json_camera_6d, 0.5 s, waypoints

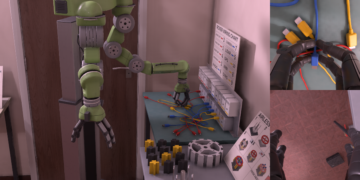R -159 190 1301, -1 93 37, 96 12 -27, 126, tips 18 -74 147, 18 74 147, -18 74 147, -18 -74 147. L 302 93 2235, 0 94 35, -95 11 -29, 0, tips 18 8 144, 18 -5 143, -18 -13 145, -18 13 146. Base. Camera 918, 1 -93 -37
{"right": {"position": [-0.159, 0.190, 1.301], "rotation": [0.291, -0.350, 0.891, 0.957, 0.115, -0.267], "gripper": 0.126, "thumb": [0.018, -0.074, 0.147], "index": [0.018, 0.074, 0.147], "middle": [-0.018, 0.074, 0.147], "ring": [-0.018, -0.074, 0.147]}, "left": {"position": [0.302, 0.093, 2.235], "rotation": [0.313, 0.328, -0.891, -0.950, 0.111, -0.292], "gripper": 0.000, "thumb": [0.018, 0.008, 0.144], "index": [0.018, -0.005, 0.143], "middle": [-0.018, -0.013, 0.145], "ring": [-0.018, 0.013, 0.146]}, "base": [0.000, 0.000, 0.000]}

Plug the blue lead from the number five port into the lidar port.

{"right": {"position": [-0.158, 0.190, 1.301], "rotation": [0.291, -0.347, 0.892, 0.957, 0.118, -0.266], "gripper": 0.126, "thumb": [0.018, -0.074, 0.147], "index": [0.018, 0.074, 0.147], "middle": [-0.018, 0.074, 0.147], "ring": [-0.018, -0.074, 0.147]}, "left": {"position": [0.302, 0.067, 2.225], "rotation": [0.309, 0.328, -0.893, -0.951, 0.110, -0.288], "gripper": 0.000, "thumb": [0.018, -0.007, 0.136], "index": [0.018, 0.017, 0.130], "middle": [-0.018, 0.017, 0.129], "ring": [-0.018, -0.017, 0.130]}, "base": [0.000, 0.000, 0.000]}
